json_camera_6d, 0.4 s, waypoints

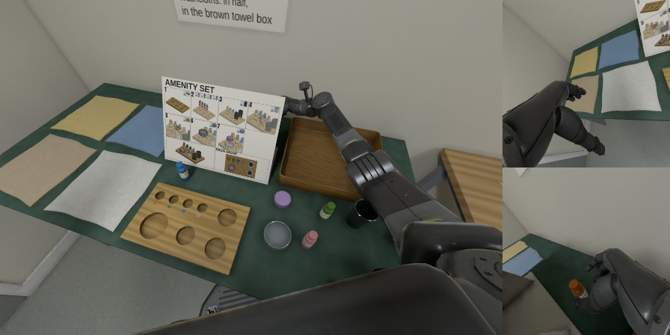R 69 -217 779, -81 42 40, -11 -80 60, 37, tips 15 11 125, 15 83 125, 6 43 75, -10 40 66, -22 39 59. L -581 30 306, -1 60 80, 21 78 -59, 96, tips 15 12 123, 21 -106 124, 4 -106 125, -13 -107 122, -28 -104 102. Base. Head -12 52. Camera 594, 0 -60 -80
{"right": {"position": [0.069, -0.217, 0.779], "rotation": [-0.569, -0.439, -0.695, -0.114, -0.795, 0.596], "gripper": 0.037, "thumb": [0.015, 0.011, 0.125], "index": [0.015, 0.083, 0.125], "middle": [0.006, 0.043, 0.075], "ring": [-0.010, 0.040, 0.066], "little": [-0.022, 0.039, 0.059]}, "left": {"position": [-0.581, 0.030, 0.306], "rotation": [0.978, -0.162, 0.129, 0.207, 0.784, -0.586], "gripper": 0.096, "thumb": [0.015, 0.012, 0.123], "index": [0.021, -0.106, 0.124], "middle": [0.004, -0.106, 0.125], "ring": [-0.013, -0.107, 0.122], "little": [-0.028, -0.104, 0.102]}, "base": [0.000, 0.000, 0.000], "head": [-0.209, 0.909]}

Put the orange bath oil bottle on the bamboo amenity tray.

{"right": {"position": [0.038, -0.205, 0.795], "rotation": [-0.562, -0.442, -0.699, -0.115, -0.795, 0.596], "gripper": 0.038, "thumb": [0.015, 0.011, 0.125], "index": [0.015, 0.083, 0.125], "middle": [0.006, 0.043, 0.075], "ring": [-0.010, 0.040, 0.066], "little": [-0.021, 0.040, 0.060]}, "left": {"position": [-0.581, 0.030, 0.306], "rotation": [0.978, -0.162, 0.129, 0.207, 0.784, -0.585], "gripper": 0.096, "thumb": [0.015, 0.012, 0.123], "index": [0.021, -0.106, 0.124], "middle": [0.004, -0.106, 0.125], "ring": [-0.013, -0.107, 0.122], "little": [-0.028, -0.104, 0.102]}, "base": [0.000, 0.000, 0.000], "head": [-0.209, 0.908]}
